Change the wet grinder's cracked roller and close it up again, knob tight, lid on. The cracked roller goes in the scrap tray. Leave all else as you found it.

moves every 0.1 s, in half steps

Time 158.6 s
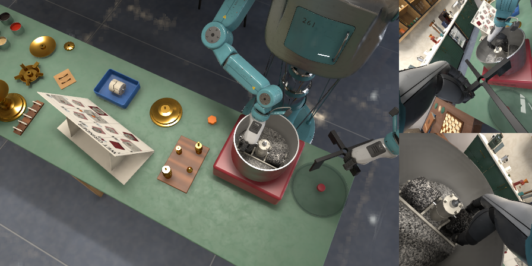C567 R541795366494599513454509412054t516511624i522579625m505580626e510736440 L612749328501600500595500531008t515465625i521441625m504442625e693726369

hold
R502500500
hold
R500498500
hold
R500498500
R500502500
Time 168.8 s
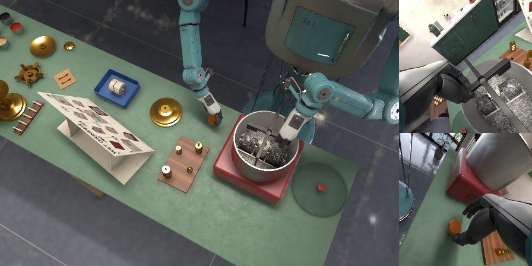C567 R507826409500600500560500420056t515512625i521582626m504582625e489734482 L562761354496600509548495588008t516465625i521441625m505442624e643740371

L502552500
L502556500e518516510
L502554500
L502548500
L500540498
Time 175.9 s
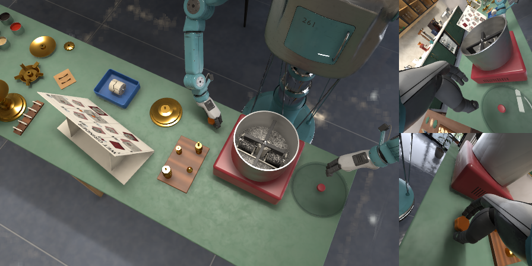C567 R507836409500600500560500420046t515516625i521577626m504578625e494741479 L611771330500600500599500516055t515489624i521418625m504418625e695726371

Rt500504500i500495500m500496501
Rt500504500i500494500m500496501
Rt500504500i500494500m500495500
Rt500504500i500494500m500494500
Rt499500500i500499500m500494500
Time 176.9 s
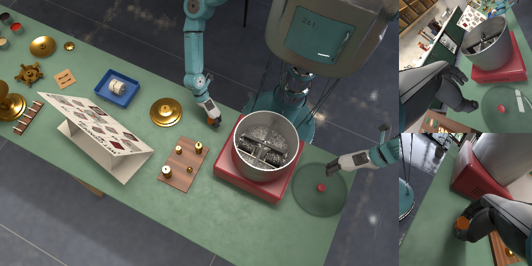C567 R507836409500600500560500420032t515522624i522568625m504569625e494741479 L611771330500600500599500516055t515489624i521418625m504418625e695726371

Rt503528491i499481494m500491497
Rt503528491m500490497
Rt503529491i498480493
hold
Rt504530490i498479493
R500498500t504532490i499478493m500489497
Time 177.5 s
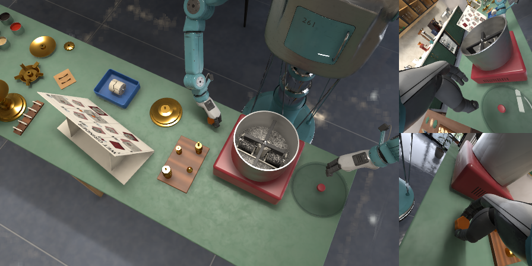C567 R507836409500600500560500420032t515522624i521568625m504569625e494741479 L611771330500600500599500516055t515489624i521418625m504418625e695726371

R500488500500498500500t504532489
R500478500500496500500t504533488i499477492m501489496
R500464502500492500500t504534488e477472504
R502450500500490500500
R500434502500488500500t504535487i498476491m500488495
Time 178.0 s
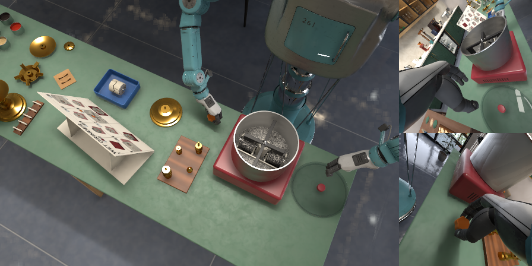C567 R507827409499600499565500424031t515522624i522567626m505569625e490735481 L611771330500600500599500516055t515489624i521418625m504418625e695726371

R502424502500486500500t505537486i498475490
R500412500500484500500
R500404498500482498500
R500400498500480498500
R502398498500480498500
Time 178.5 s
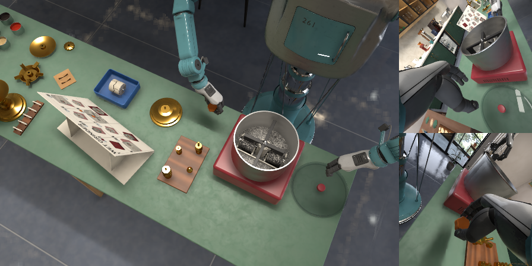C567 R507803409500600499576500435031t516522624i522567625m504568625e483723485 L611771330500600500599500516055t515489624i521418625m504418625e695726371

R500396498500480500500e480448506
R498396500502480500500e483450503
R498398500502480500500
R503404496500480498500
R511414488500480498500
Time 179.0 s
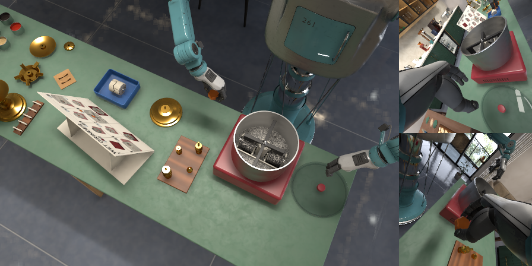C567 R508777408500600499586500449031t516522624i522567625m504568625e479712487 L611771330500600500599500516055t515489624i521418625m504418625e695726371

R519426477500480498500
R534442464502478500500
R544456454500478500500
R554474443500478500500
R560486434500478500500
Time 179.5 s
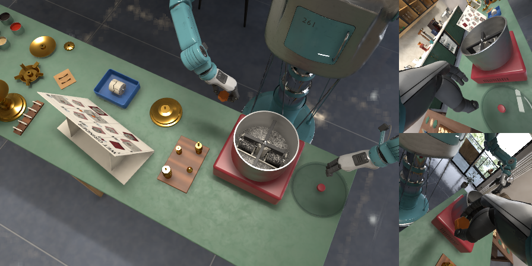C567 R518765397500600499594500467031t516522624i522567625m504568625e480712474 L611771330500600500599500516055t515489624i521418625m504418625e695726371

R567494428500478500500e528510400
R572498423500478500500e537506397
R574500423500478500500e545504397
R574502423500478500500
R572500426498478500500
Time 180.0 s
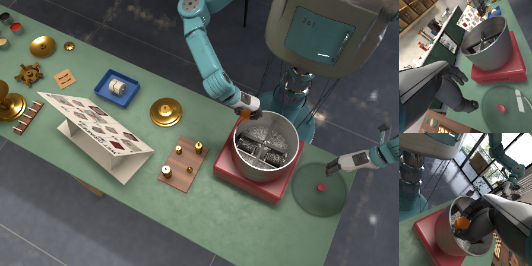C567 R536765377500600500599500487031t516522624i522567625m504568625e490714447 L611771330500600500599500516055t515489624i521418625m504418625e695726370

R569502428498478500500
R569500430498480500500
R567504432500480502500
R551516449500484502500
R532528470
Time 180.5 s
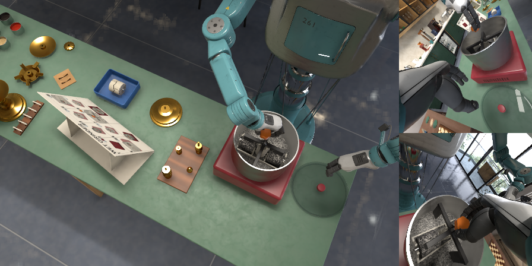C567 R552767361500600500600500504031t516522624i522567625m504568625e510714426 L611771329500600500599500516055t515489624i521418625m504418625e695726370

R513536488498498500500
R503534496
R500526500
R500516500
R500508500
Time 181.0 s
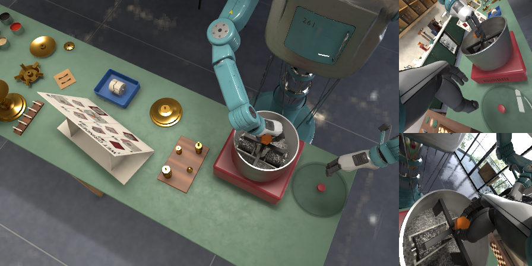C567 R553774360500600499600500504031t516522624i522567625m504568625e514717424 L611771330500600500599500516055t515489624i521418625m504418625e695726370

hold
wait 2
R502502500
R502504498
R502508498
R502510498
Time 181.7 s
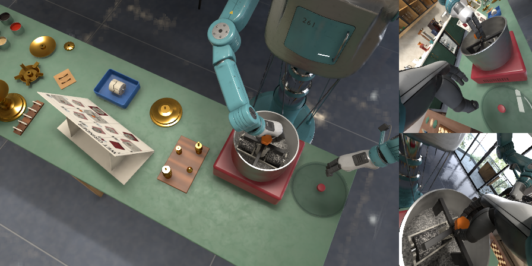C567 R553775360500600499600500504031t516522624i522567625m504568625e515718424 L611771330500600500599500516055t515489624i521418625m504418625e695726371

R502510498
R500510500
R500510500
R500510500
R500508500
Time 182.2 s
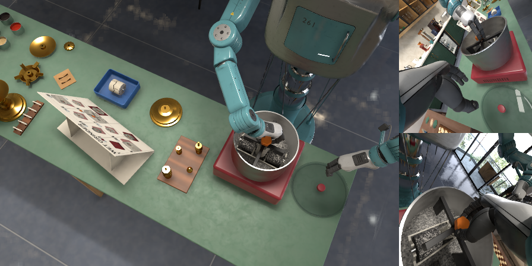C567 R553778360500600499600500504031t516522624i522567625m504568625e516719424 L611771330500600500599500516055t515489624i521418625m504418625e695726371

R500506500
R500506500
hold
hold
R500502500500504500500e494494501
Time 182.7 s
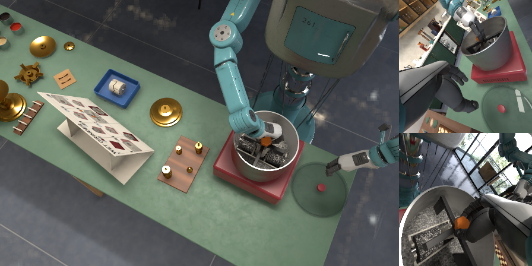C567 R553779360500600499600500504031t516522624i522567625m504568625e516720424 L611771330500600500599500516055t515489624i521418625m504418625e695726371

R500502500500510500500
R500504500500518500500
R500504500500524500500
R500504498500530500500
R500504498500536500500
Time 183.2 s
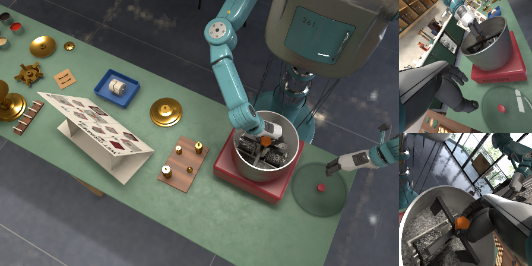C567 R553779360500600499599500487031t516522624i522567625m504568625e511720427 L611771330500600500599500516055t515489624i521418625m504418625e695726371

R500504498500540500500
R498504498500540500500
R498502500500540500500
R498504500500540500500
R498504500500540500500e476494520
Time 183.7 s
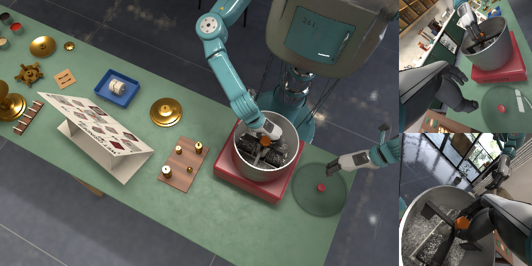C567 R554779360499600500589500454031t516522624i522567625m504568625e504721433 L611771330500600500599500516055t515489624i521418625m504418625e695726371

R498504500498540500500
R498504500500540500500
R498502500500540500500
R498502500500538500500
R498502498500538500500
